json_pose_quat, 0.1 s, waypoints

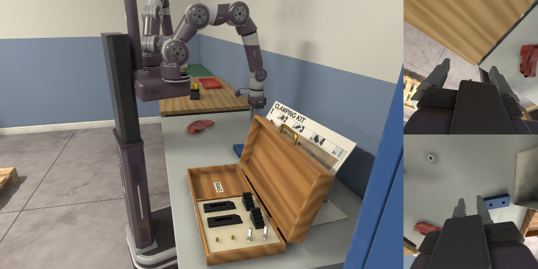R 417 -273 123, -2 0 -100, -29 -96 1, 28. L 244 412 253, 0 1 -100, 18 -98 -1, 94. Base. Camera -323 -1221 572, 40 82 -40, 90 -44 -1
{"right": {"position": [0.417, -0.273, 0.123], "rotation": [0.003, 0.989, -0.146, -0.009], "gripper": 0.028}, "left": {"position": [0.244, 0.412, 0.253], "rotation": [0.003, -0.996, -0.090, -0.003], "gripper": 0.094}, "base": [0.000, 0.000, 0.000]}

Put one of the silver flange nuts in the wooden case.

{"right": {"position": [0.460, -0.247, 0.107], "rotation": [-0.003, 0.991, -0.136, -0.001]}, "left": {"position": [0.244, 0.411, 0.254], "rotation": [0.002, -0.996, -0.090, -0.002]}, "base": [0.001, 0.001, 0.000]}
